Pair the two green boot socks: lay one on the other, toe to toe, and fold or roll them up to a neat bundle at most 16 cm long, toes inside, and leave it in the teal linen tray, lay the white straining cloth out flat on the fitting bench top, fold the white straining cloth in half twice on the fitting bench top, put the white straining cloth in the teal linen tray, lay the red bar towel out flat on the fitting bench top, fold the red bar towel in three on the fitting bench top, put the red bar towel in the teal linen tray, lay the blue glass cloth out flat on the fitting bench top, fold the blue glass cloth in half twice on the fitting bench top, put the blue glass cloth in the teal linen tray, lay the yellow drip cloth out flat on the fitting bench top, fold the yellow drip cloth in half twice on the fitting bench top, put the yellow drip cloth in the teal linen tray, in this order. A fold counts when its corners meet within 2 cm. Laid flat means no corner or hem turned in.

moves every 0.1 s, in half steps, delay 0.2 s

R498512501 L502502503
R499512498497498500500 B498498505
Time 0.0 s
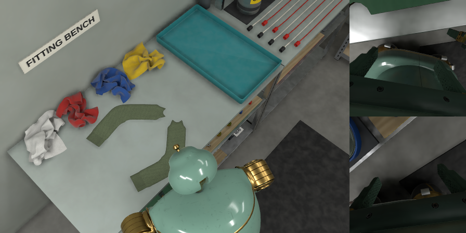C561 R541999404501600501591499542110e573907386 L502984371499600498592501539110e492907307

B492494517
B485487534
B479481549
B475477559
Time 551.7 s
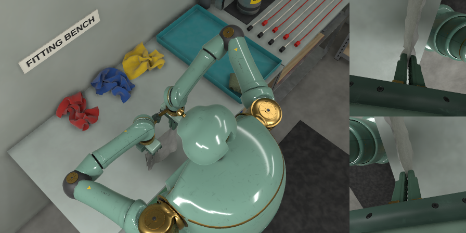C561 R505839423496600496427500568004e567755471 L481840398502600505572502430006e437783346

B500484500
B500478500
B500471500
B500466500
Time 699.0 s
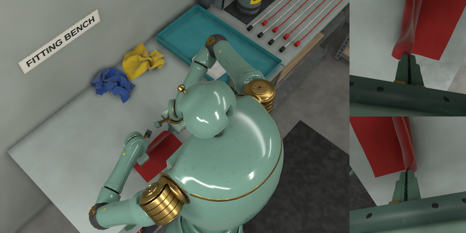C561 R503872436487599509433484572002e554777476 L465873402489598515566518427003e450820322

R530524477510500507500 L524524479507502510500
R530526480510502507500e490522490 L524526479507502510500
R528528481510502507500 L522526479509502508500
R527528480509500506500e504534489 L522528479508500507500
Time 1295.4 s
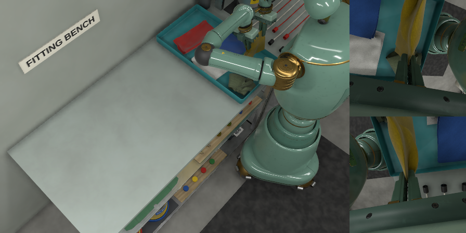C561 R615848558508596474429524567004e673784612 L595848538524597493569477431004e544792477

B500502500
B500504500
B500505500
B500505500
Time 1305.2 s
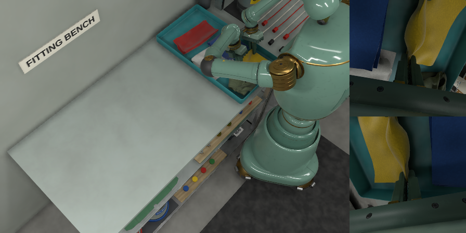C561 R612889562519592466432538564004e668812608 L593889544533593482566464434004e552819483

R503500498
hold
hold
hold
R503500498
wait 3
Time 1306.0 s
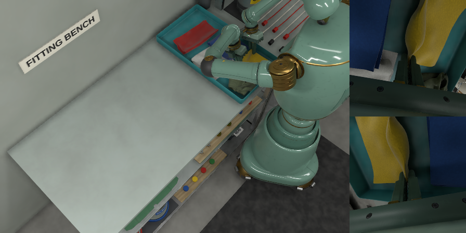C561 R612889562519592466432537564004e669812608 L593890544533593482566464434004e552819483

hold
R503502498 L506502498501502502500
R504504499503500500500 L507502500
R508504501 L508504504501502502500
R511504504502500503500 L509504506504500502500
R509506506502500503500 L509502506
R508506504504500502500 L508502504502500503500
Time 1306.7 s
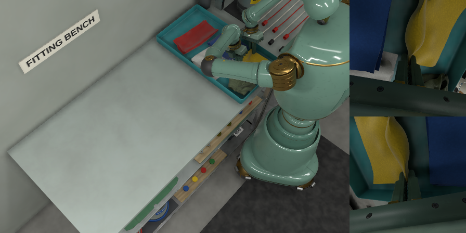C561 R613889563519593467433536564004e669812608 L593890545532593483566465433004e552819484

R508506504504500502500 L507502502502502503500
L504502502
R504502499
hold
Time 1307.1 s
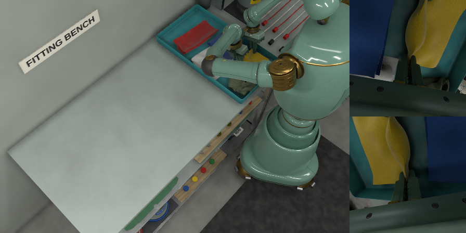C561 R614890565516593468432534565004e671812609 L594890547531594485566467433004e553820485

hold
L505500496
hold
R503502498501500502514 L505500496501500502514
R503500500504500502504 L503500498502500503505
R500500503506500505510 L502500499505502506516
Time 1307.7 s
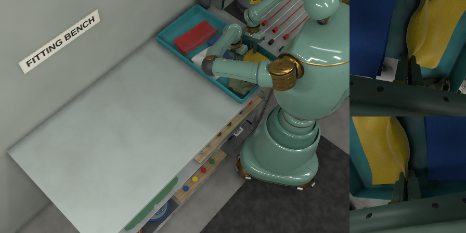C561 R614890565516594468432534565004e672812609 L594891547531594485566467433004e553820485

R495496506509500508500 L498498501507500510500
R493494508510500510516 L495496504511500512532
R492494509514498512500 L493494508512500513500
R490494510515498514514 L492496509514500515515
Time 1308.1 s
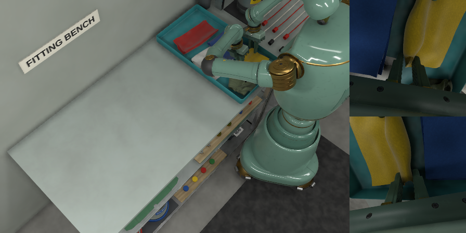C561 R613889566511595472430528566033e673811609 L594890548527596489568473432033e552819485

R490492510515500514500 L491496512515500516500
R488490511515500514515e482496493 L488494511515500516514
R487490512515500514500 L487492512512500516500
R485490514515500514500 L485490514511500514503
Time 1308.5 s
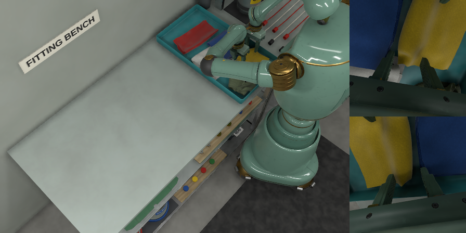C561 R610888569502598482428514568063e674809610 L591889551516599500570488429064e551818484

R487490512510500510500 L486488515510500510500
R488490511506500505504 L488486514506500505500
R488488511 L490488510504500505500
R490488510503500500500 L490490507
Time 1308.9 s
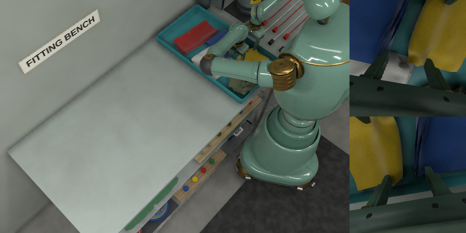C561 R606885572493599490427502569069e674806611 L587886554508599507570499429068e551816483

R493492508504500502500 L494492505
R495496506 L495494504501500502505
hold
R502500499500500500504 L502500499501500502497
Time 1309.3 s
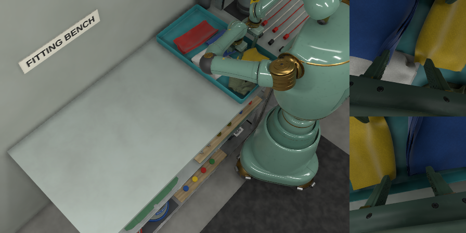C561 R604883575492599492427499569069e673805611 L585884556507599508570501429070e550815484

hold
R504502495502500499497
hold
R502500496
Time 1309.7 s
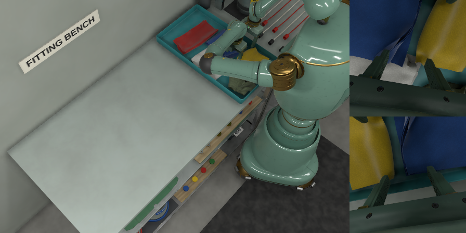C561 R603883576492599492427499569073e674805611 L585884556506599509571502429070e550815484

R503500498
hold
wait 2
R504492495 L502490496498500501500
R505484494 L500478493
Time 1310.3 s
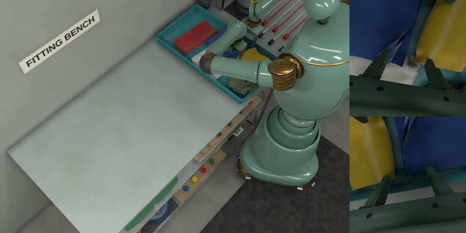C561 R603883576492599492427499569070e673805611 L585884556506599509571502429070e550815484

R508472491500500497500 L498464491497500500500
R510464487 L502458489497500500504
R514462482500498497500 L505456484497500500500
R517464480501498494503 L510458477
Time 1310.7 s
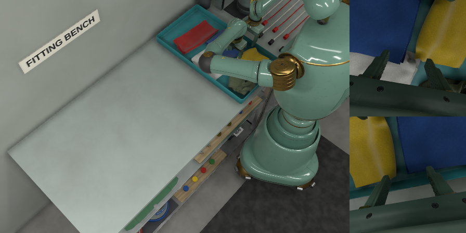C561 R604879575493599492427500569070e673802612 L584880556506599508570501429070e549812483

R524468475501500494500 L514464469496500498500
R529472468501500494500 L518468461
R534478465501500494500 L522474456498500497500
R532484463501500494500 L525482456498500497504
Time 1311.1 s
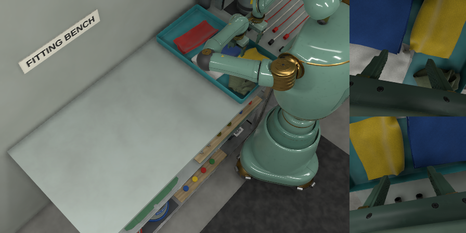C561 R607871571495600492427502568073e673797612 L585871551507600507570499429074e547805481

R527490470 L523488460
R523496478500500497505 L517492470497500500497
R515500486500500497500 L510496483
R505502494500500497497
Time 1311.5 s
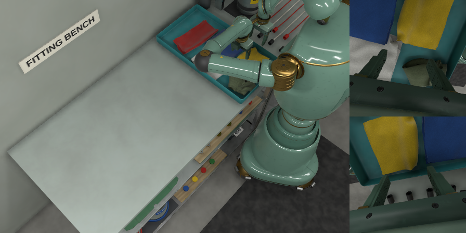C561 R613867565498600492427504569073e673793612 L589866542510599506571497429078e544802477

hold
hold
hold
hold
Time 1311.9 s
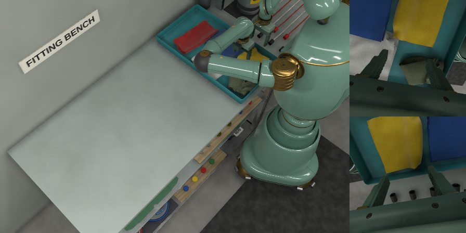C561 R615867564499600492427505569075e673793612 L590866541510599505571496429075e544802476

hold
hold
R502500493
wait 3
R500506497501500502494
R497510500503500500500
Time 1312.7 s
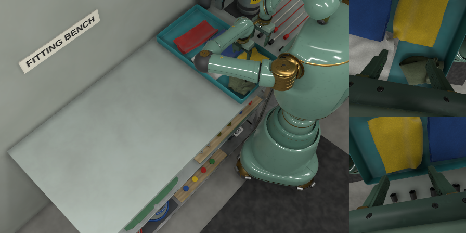C561 R615867564499600492427505569075e673793612 L590866540510599505571496429075e544802476

R495512504503500500492
R494516505503500500492
R495520506504500499492
R493524508504500499492
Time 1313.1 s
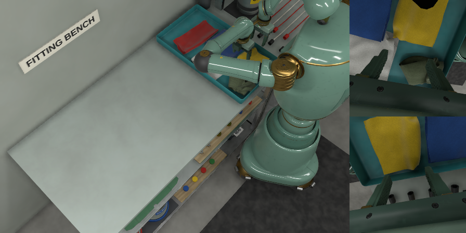C561 R614869565499600493427504569061e672793612 L590866540510599505571496429075e544802476

R492524506506500501492
R492524506506500501492
R495524506504500499492
R495524506504500499492
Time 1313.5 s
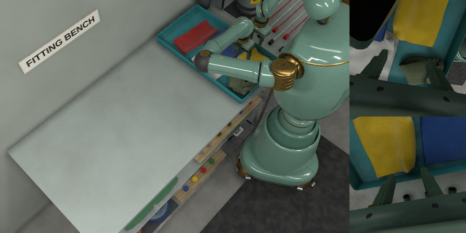C561 R612874567499600496427502569045e671796611 L590866541510599505571496429075e544802476

R493524508504500502492
R493526508503500500492
R494526505504500499492
R496526501504500499492
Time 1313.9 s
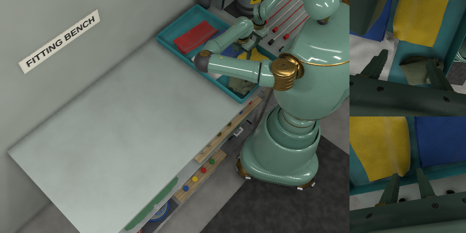C561 R610879570499600498427501569029e670799611 L590866540510599505571496429075e544802476

R497524500503500500492
R500522500501500502492
R503518498501500502493
R505512496500500500495
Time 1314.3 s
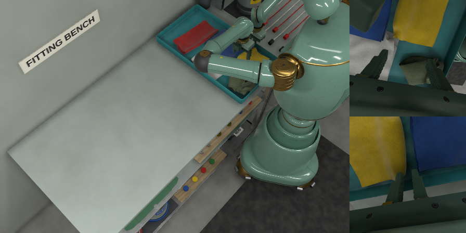C561 R608884571499600500427500569013e668803609 L590866540510599505571496429075e544802476

R502506496502500499496
hold
hold
hold
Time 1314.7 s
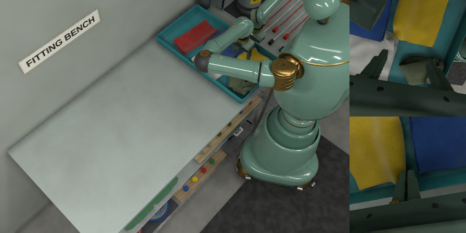C561 R608886571499600500427500569002e669804609 L590866541510599505571496429075e544802476

R504502495
R505506494
R507508492500500500500
R508508491
R510508490
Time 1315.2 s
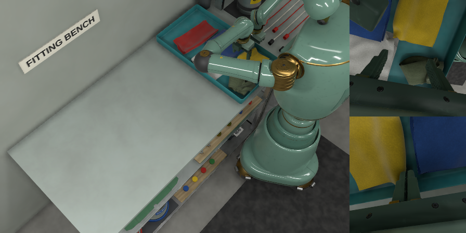C561 R609887571499600500428500569002e668805609 L590866540510599505571496429075e544802476

R512510489
R512508489
R512508489
R510508487
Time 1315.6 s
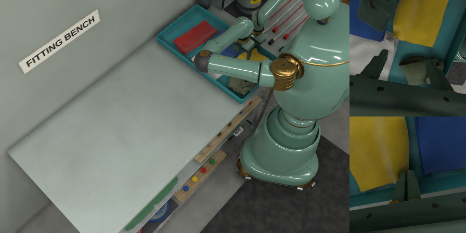C561 R610889569499600499428500569002e669806609 L590866540510599505571496429075e544802476

R512508486
R510506487
R510506490
R508506491
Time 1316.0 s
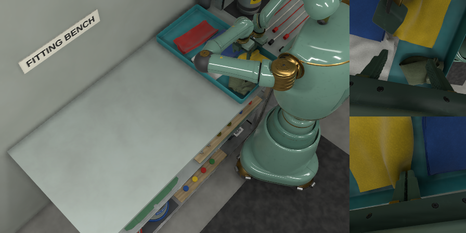C561 R612890567499600499428500569002e669807609 L590866540510599505571496429075e544802476

R507506492
hold
R505504496
hold
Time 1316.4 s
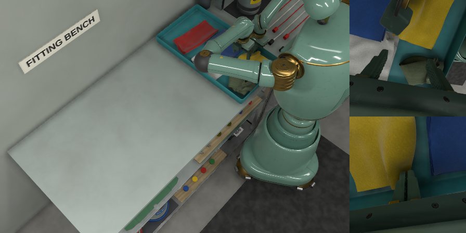C561 R613891566499600499428500569002e669808609 L590866540510599505571496429075e544802476

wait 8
R504504495
hold
hold
hold
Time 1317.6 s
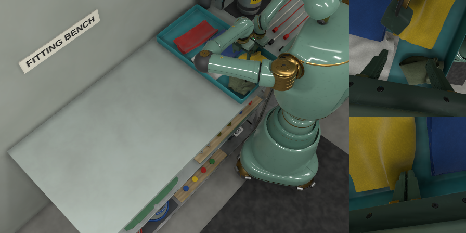C561 R613891566499600499428500569002e669808609 L590866540510599505571496429075e544802476

hold
R502504499
R500504500
R498502501
R497502502
R497502502
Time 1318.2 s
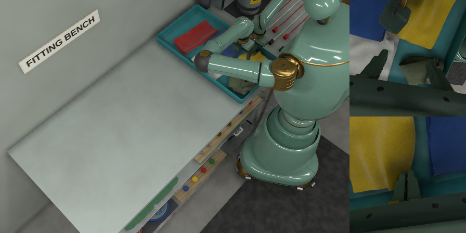C561 R613891567499600499428500569002e669808609 L590866540510599505571496429075e544802476

R497502502
R497502502
R496502501
R496504501
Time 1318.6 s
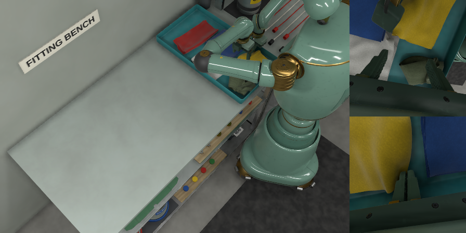C561 R611892568499600499428500569002e669808609 L590866540510599505571496429075e544802476

R497504502
R497502502
R498502501
R498502501
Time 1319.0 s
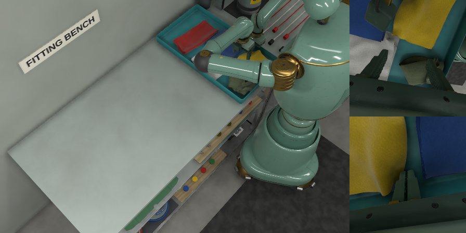C561 R610892569499600499428500569002e669809608 L590866540510599505571496429075e544802476

R497504502
R497504502
R497502502
R497502502
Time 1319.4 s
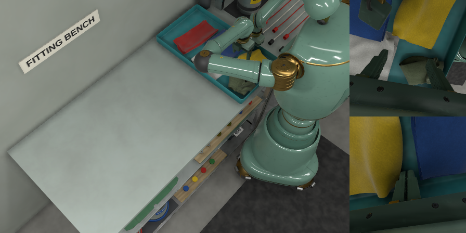C561 R608893571499600499428500569002e668809608 L590866540510599505571496429075e544802476

R497502502
R498504501
hold
hold
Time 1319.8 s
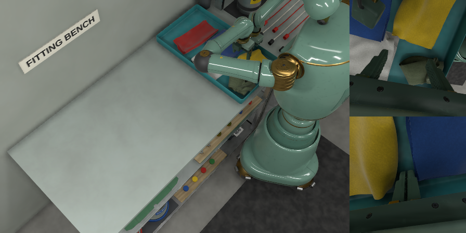C561 R607893572499600499428500569002e668809608 L590866540510599505571496429075e544802476

R503496498
R503490498
R505486496
R508484494
R510482493
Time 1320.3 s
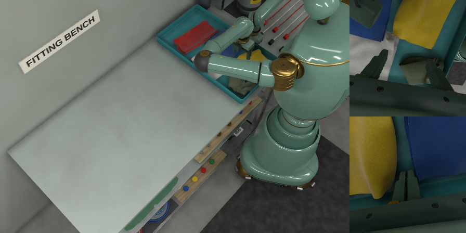C561 R607892572499600499428500569002e668808608 L590866541510599505571496429075e544802476

R510484490
R512488489
R515492486
R519494486
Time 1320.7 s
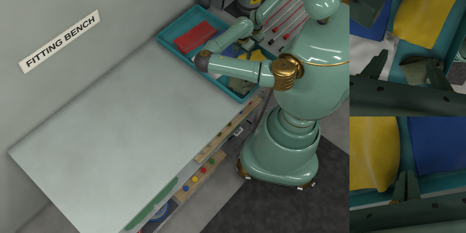C561 R608888571499600499428499569002e669806609 L590866541510599505571496429075e544802476

R521496482
R520502480
R518508481
R515512484
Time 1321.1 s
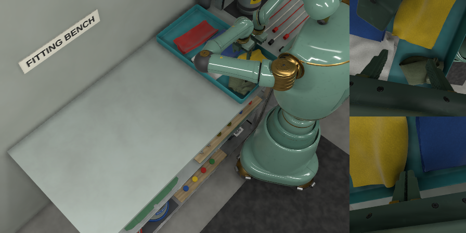C561 R611886569499600499428499569002e670805610 L590866541510599505571496429075e544802476

R513514488
R510518490
R508518494
R506514495
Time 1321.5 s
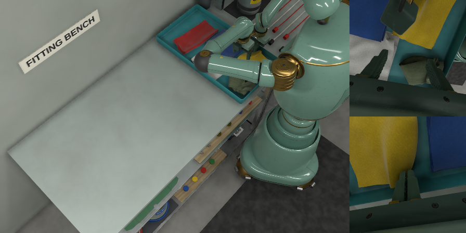C561 R614888566499600499428500569002e670806609 L590866541510599505571496429075e544802476

R505512496
hold
hold
hold
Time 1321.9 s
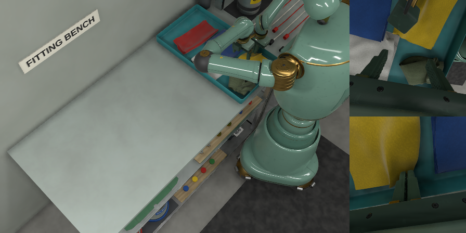C561 R615891566499600499428500569002e670808609 L590866540510599505571496429075e544802476

hold
R502504496
hold
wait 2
R505504496
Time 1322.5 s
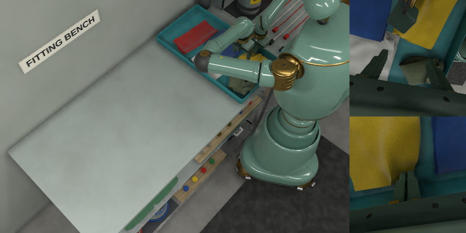C561 R614892566499600499428500569002e670809609 L590866540510599505571496429075e544802476

hold
hold
R502504496
hold
hold
R505504496
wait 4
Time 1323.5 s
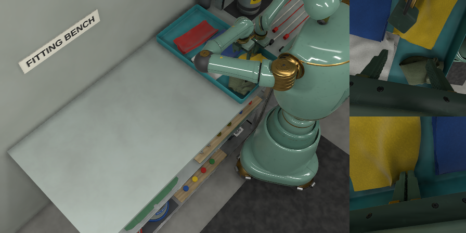C561 R615892566499600499428500569002e670809609 L590866540510599505571496429075e544802476

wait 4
R502504499
R498504501
R497504502
R497504502
R497504502
R496504501
